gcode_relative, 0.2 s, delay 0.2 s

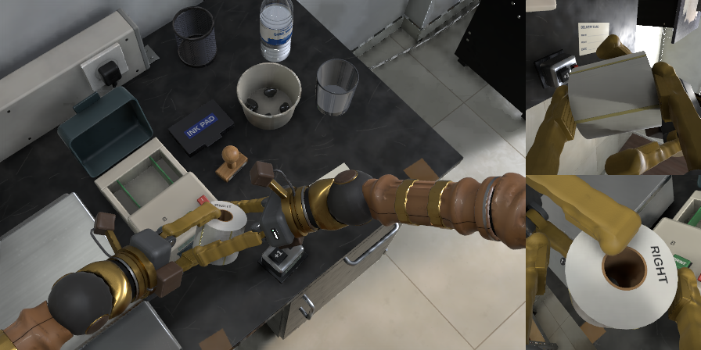R 414 263 216, -16 88 -44, 82 -13 -56, 100. L 405 281 223, 65 -54 -54, 54 -17 82, 63. Camera 148 167 1017, 41 4 -91, 10 -99 0

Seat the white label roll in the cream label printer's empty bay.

T1 G91 G1 X5.8 Y-29.1 Z14.0
T2 G91 G1 X2.4 Y2.3 Z-0.1 A0.8 B0.1 C0.0 S53.8
